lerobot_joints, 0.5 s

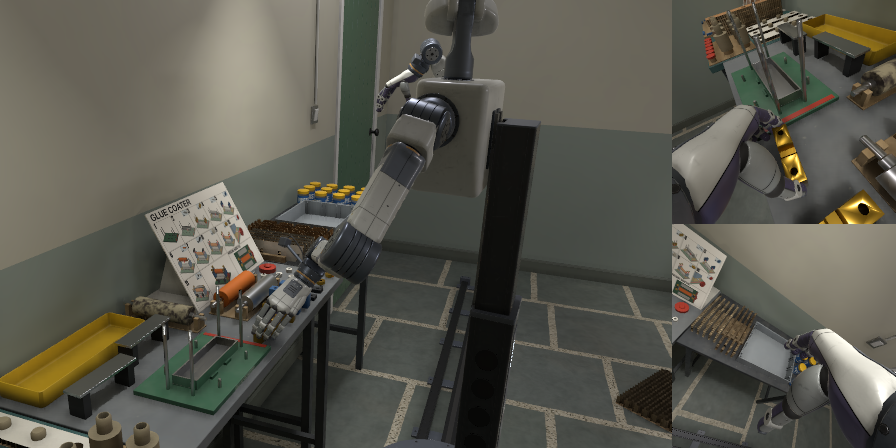R joints 1 70 52 131 87 -112 26, 340 -423 512, 0 0 -100, 100 0 0, 96, tips 15 -12 123, 21 106 124, 4 106 125, -13 107 122, -28 104 102. L joints 12 49 -62 110 -5 -93 158, 399 325 36, 42 -2 -91, -5 -100 0, 82, tips 15 0 125, 21 -97 125, 4 -98 126, -12 -93 122, -28 -94 107. Torso joints 900. Base. Camera -241 1412 701, 37 -88 -30, -91 -40 4
{"right_j1.pos": 1.1, "right_j2.pos": 69.7, "right_j3.pos": 52.2, "right_j4.pos": 130.8, "right_j5.pos": 86.6, "right_j6.pos": -111.5, "right_j7.pos": 25.8, "right_grip.pos": 100, "right_thumb_x.pos": 15.0, "right_thumb_y.pos": -12.0, "right_thumb_z.pos": 123.1, "right_index_x.pos": 21.1, "right_index_y.pos": 105.7, "right_index_z.pos": 124.2, "right_middle_x.pos": 4.0, "right_middle_y.pos": 106.2, "right_middle_z.pos": 125.3, "right_ring_x.pos": -12.5, "right_ring_y.pos": 106.7, "right_ring_z.pos": 121.6, "right_little_x.pos": -28.1, "right_little_y.pos": 104.4, "right_little_z.pos": 102.2, "left_j1.pos": 11.9, "left_j2.pos": 49.4, "left_j3.pos": -62.3, "left_j4.pos": 109.8, "left_j5.pos": -4.9, "left_j6.pos": -92.9, "left_j7.pos": 158.3, "left_grip.pos": 86, "left_thumb_x.pos": 14.9, "left_thumb_y.pos": -0.4, "left_thumb_z.pos": 124.9, "left_index_x.pos": 20.9, "left_index_y.pos": -97.2, "left_index_z.pos": 125.5, "left_middle_x.pos": 4.1, "left_middle_y.pos": -98.0, "left_middle_z.pos": 125.7, "left_ring_x.pos": -12.4, "left_ring_y.pos": -93.1, "left_ring_z.pos": 121.8, "left_little_x.pos": -28.1, "left_little_y.pos": -94.5, "left_little_z.pos": 107.3, "t1.pos": 900.3, "forward.pos": 0.0, "left.pos": 0.0, "turn_left.pos": 0.0}

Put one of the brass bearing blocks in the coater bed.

{"right_j1.pos": 1.1, "right_j2.pos": 69.4, "right_j3.pos": 52.5, "right_j4.pos": 130.8, "right_j5.pos": 86.6, "right_j6.pos": -111.8, "right_j7.pos": 25.6, "right_grip.pos": 100, "right_thumb_x.pos": 14.9, "right_thumb_y.pos": -11.9, "right_thumb_z.pos": 123.1, "right_index_x.pos": 21.1, "right_index_y.pos": 105.6, "right_index_z.pos": 124.3, "right_middle_x.pos": 3.9, "right_middle_y.pos": 106.2, "right_middle_z.pos": 125.3, "right_ring_x.pos": -12.6, "right_ring_y.pos": 106.7, "right_ring_z.pos": 121.6, "right_little_x.pos": -28.2, "right_little_y.pos": 104.3, "right_little_z.pos": 102.2, "left_j1.pos": 12.0, "left_j2.pos": 50.4, "left_j3.pos": -61.6, "left_j4.pos": 112.3, "left_j5.pos": -4.2, "left_j6.pos": -94.5, "left_j7.pos": 157.7, "left_grip.pos": 70, "left_thumb_x.pos": 17.0, "left_thumb_y.pos": -34.8, "left_thumb_z.pos": 123.2, "left_index_x.pos": 19.9, "left_index_y.pos": -75.1, "left_index_z.pos": 126.4, "left_middle_x.pos": 4.1, "left_middle_y.pos": -86.9, "left_middle_z.pos": 125.6, "left_ring_x.pos": -12.4, "left_ring_y.pos": -91.5, "left_ring_z.pos": 121.8, "left_little_x.pos": -28.1, "left_little_y.pos": -92.9, "left_little_z.pos": 108.1, "t1.pos": 900.4, "forward.pos": 0.0, "left.pos": -0.1, "turn_left.pos": 0.0}
